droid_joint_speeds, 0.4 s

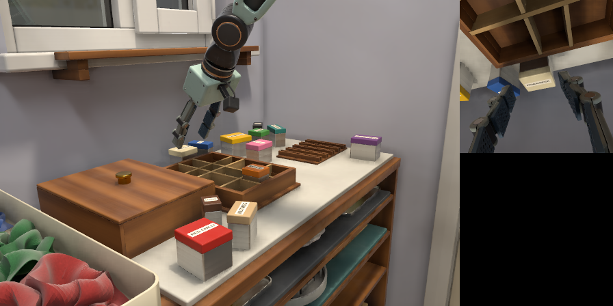R joints -26 43 -19 92 -16 15 33, 723 77 889, 58 -14 -80, 9 99 -11, 65. Torso joints 305. Camera 112 670 1080, 62 -74 -27, -77 -64 -3

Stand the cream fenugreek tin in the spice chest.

[0.02, 0.09, 0.00, -0.07, 0.01, -0.02, 0.00, 0.53, 0.000]
